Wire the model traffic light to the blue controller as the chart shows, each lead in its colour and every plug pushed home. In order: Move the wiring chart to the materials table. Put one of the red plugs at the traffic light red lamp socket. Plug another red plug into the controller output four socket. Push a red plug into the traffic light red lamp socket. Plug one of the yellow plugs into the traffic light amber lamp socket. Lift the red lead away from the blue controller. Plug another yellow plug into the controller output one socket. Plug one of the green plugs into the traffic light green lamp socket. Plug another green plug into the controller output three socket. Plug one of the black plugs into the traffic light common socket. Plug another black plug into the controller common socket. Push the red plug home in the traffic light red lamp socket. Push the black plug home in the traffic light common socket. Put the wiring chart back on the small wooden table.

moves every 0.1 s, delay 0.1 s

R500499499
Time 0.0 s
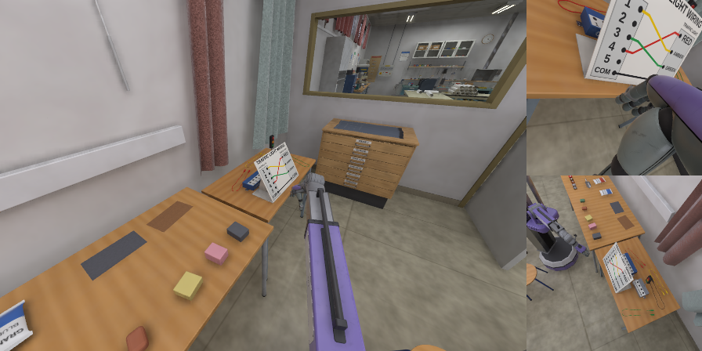C531 R546657434500600500473500596093t515490622i521603619m504605623r487605619l472601598e554610384 E484532

E490503
E465512
E432523
E400534
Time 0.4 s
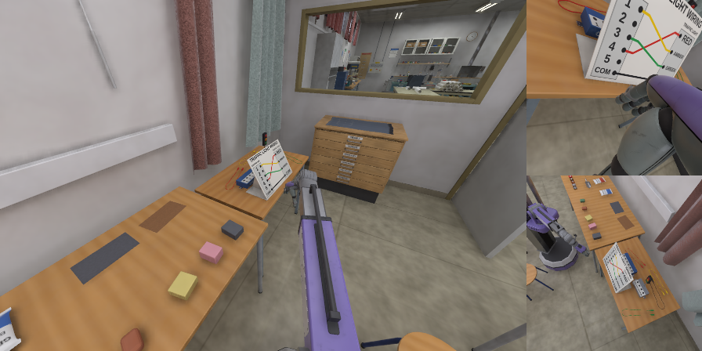C532 R538657436500600500469500595093t515490622i521603619m504605623r487605619l472601598e547609386 E480533

E382541
E382541
E401534
E433523
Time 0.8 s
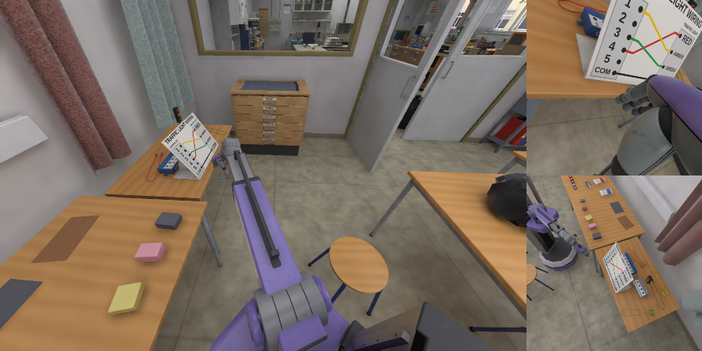C541 R438651434500600500430500571093t515490622i521603619m504605623r487605619l472601598e468604394 E453542

hold
hold
hold
hold
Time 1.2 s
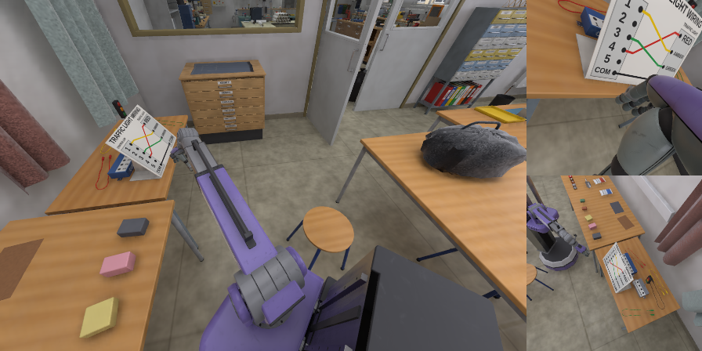C546 R397652415500600500416500555093t515490622i521603619m504605623r487605619l472601598e435605382 E443546

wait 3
R501497500
R501492500e500493500
R501486500e500486500
R500479500e499480501
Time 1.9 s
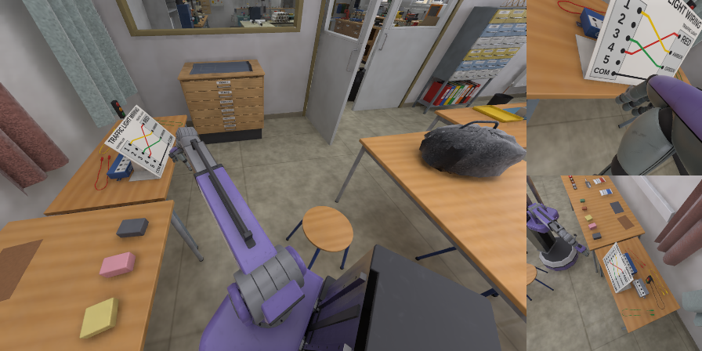C546 R396651415500600500416500554093t515490622i521603619m504605623r487605619l472601598e435605382 E443546

R500474500e499475500
R500471500e500472500
R501471499e500473500
R501474499e500475500
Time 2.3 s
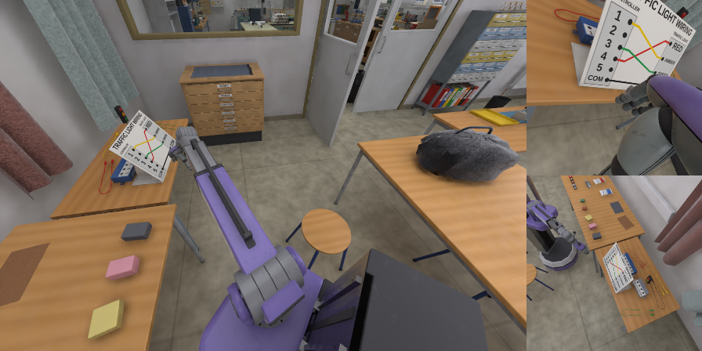C546 R399648417500600500416500554093t515490622i521603619m504605623r487605619l472601598e438602385 E443546

R501474500e500475500
R501476500e500476500
R501474500e500475500
R500476499e500477500
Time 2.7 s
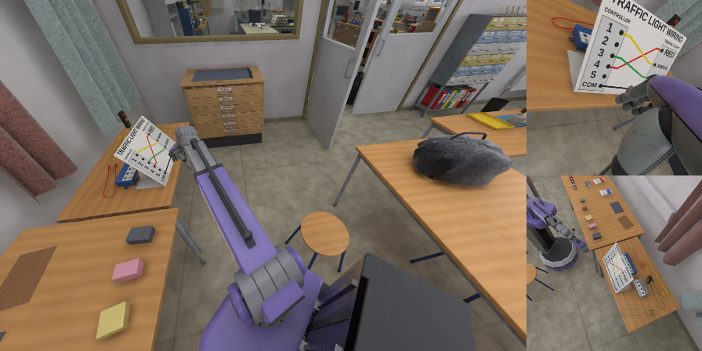C546 R392646413500600500416500554093t515490622i521603619m504605623r487605619l472601598e431600381 E443546

R500476500e499476499
R500475500e499476500
R501476500e500477500
R501478499e501479500
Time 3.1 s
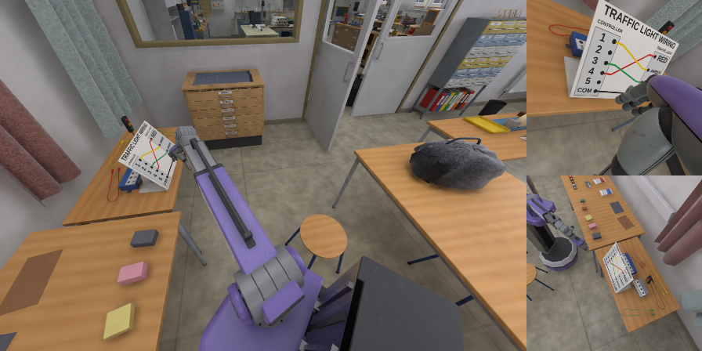C546 R394648415500600500416500555093t515490622i521603619m504605623r487605619l472601598e433602382 E443546

R501479499e501479500
R501476500e500477500
R501478500e500479500
R501481500e500482501
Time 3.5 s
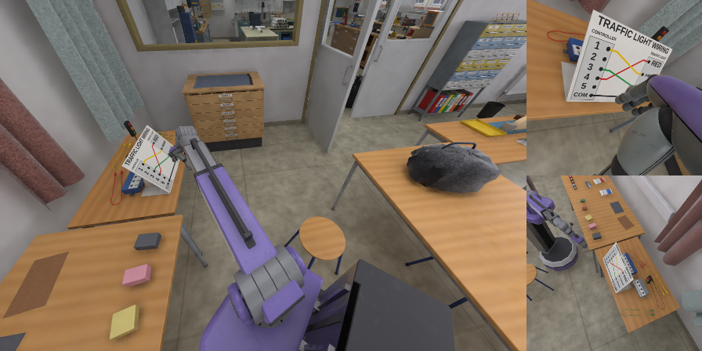C546 R394647415500600500416500554093t515490622i521603619m504605623r487605619l472601598e433601382 E443546

R500483500e500483500
R500486500e501485500
R501492499
R501497499
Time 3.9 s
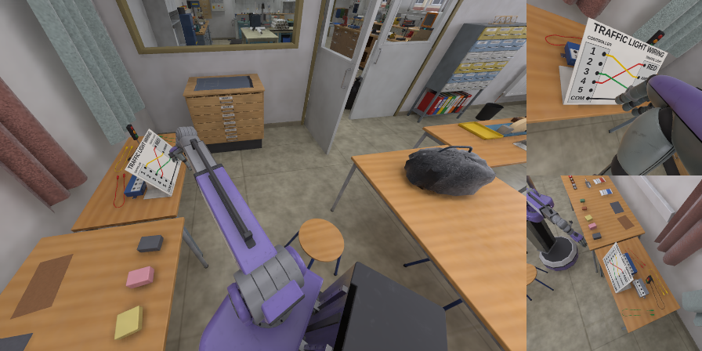C546 R395646414500600500416500554093t515490622i521603619m504605623r487605619l472601598e434600382 E443546

hold
hold
hold
B501500498
B503501492
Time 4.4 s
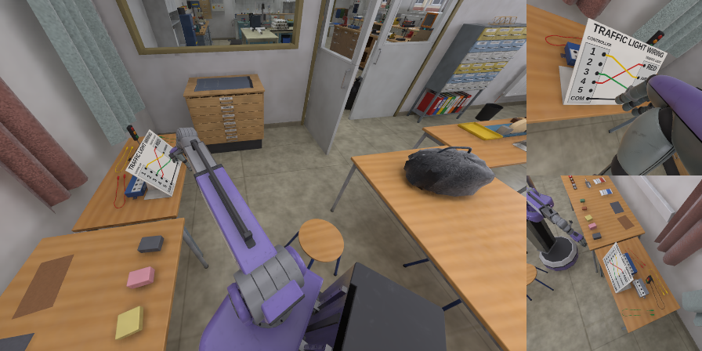C546 R397653416500600500416500554093t515490622i521603619m504605623r487605619l472601598e436605383 E443546

B506501481
B510502470
B514503459
B517503449
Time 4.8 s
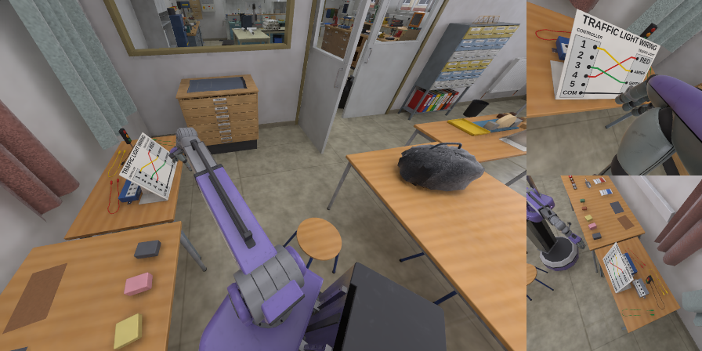C545 R399653420500600500417500556093t515490622i521603619m504605623r487605619l472601598e437606387 E443546

B520504440
B522504433
B524504427
B526504421
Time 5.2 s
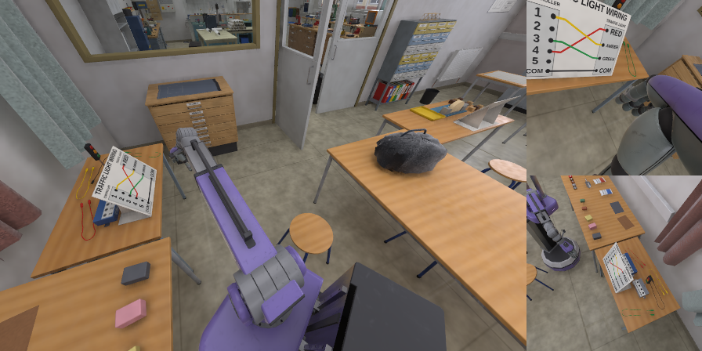C546 R399650422500600500418500557093t515490622i521603619m504605623r487605619l472601598e437603388 E443546

B527505420
B527505419
B527504419
B526504423
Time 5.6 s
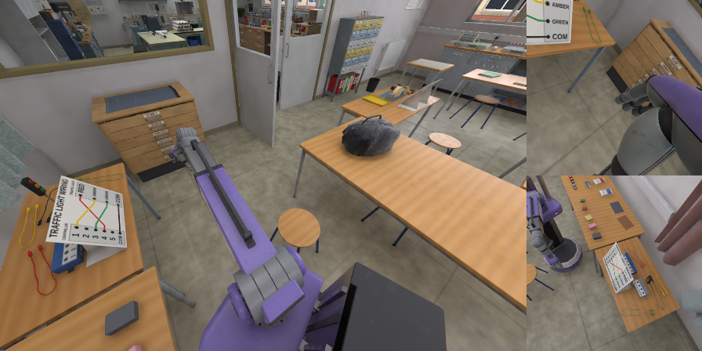C547 R400654419500600500418500557093t515490622i521603619m504605623r487605619l472601598e438607385 E443546

B525504426
B523504431
B520504440
B517503448
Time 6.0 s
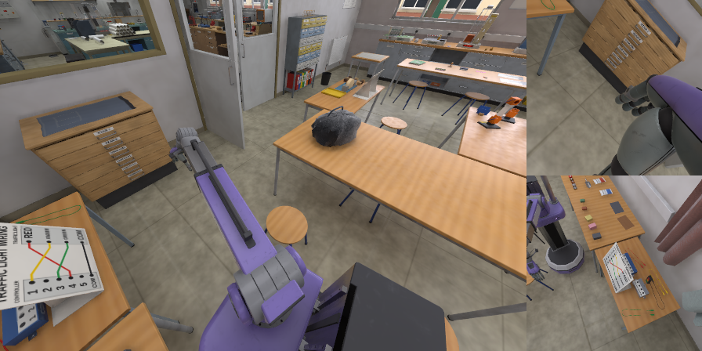C546 R398650419500600500417500556093t515490622i521603619m504605623r487605619l472601598e436603385 E443546

B514502458
B510502470
B506502480
B503501491
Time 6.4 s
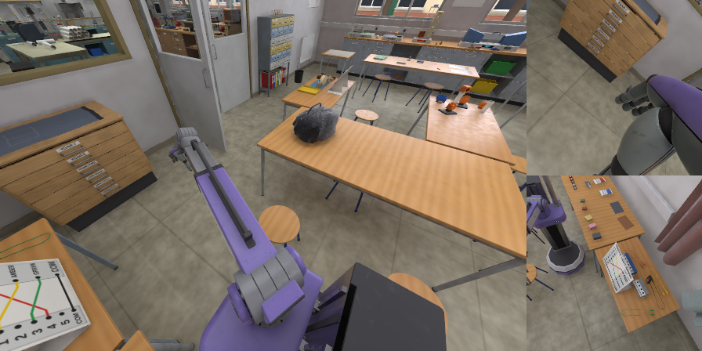C546 R399654413500600500416500555093t515490622i521603619m504605623r487605619l472601598e438607379 E443546

hold
hold
hold
E502500
E515500
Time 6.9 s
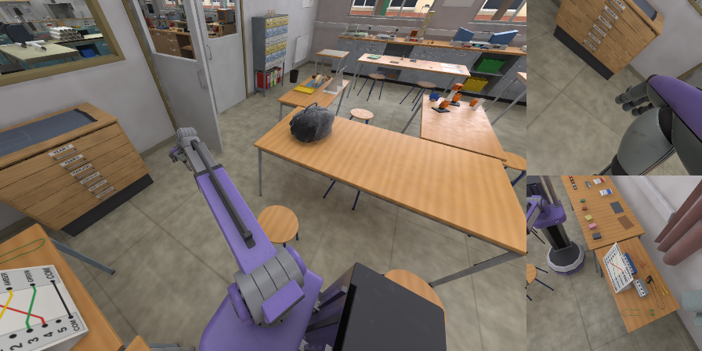C546 R395652418500600500415500553093t515490622i521603619m504605623r487605619l472601598e434605386 E443546

E540501
E572502
E604504
E630505
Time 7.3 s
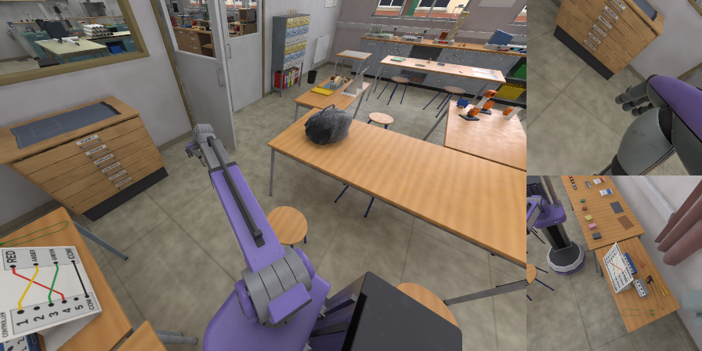C546 R409653424500600500421500561093t515490622i521603619m504605623r487605619l472601598e445605388 E450546

E649505
E658506
E658506
E647505
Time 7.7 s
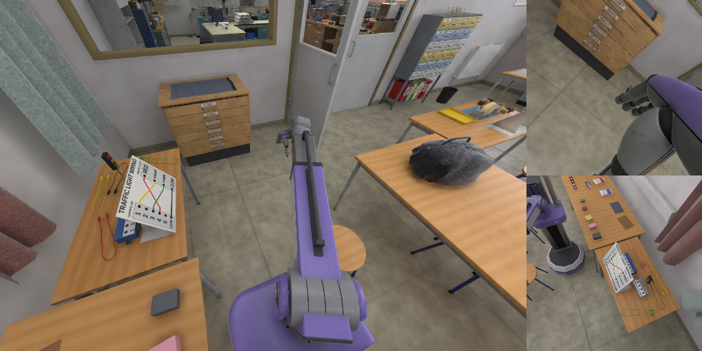C547 R524651440500600500464500593093t515490622i521603619m504605623r487605619l472601598e536604390 E484547

E625504
E596503
E562502
hold
